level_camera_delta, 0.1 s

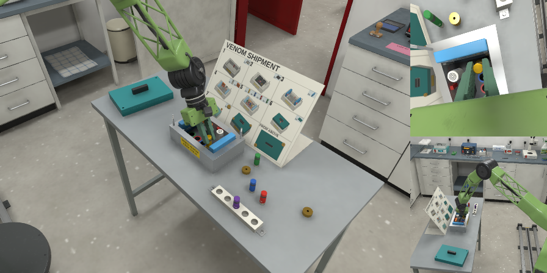R 11 744 766, 29 90 -33, -75 0 -66, 17. Base. Camera 818, -1 68 73, 100 1 0

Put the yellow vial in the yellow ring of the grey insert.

R500512500500500500483 B500500500
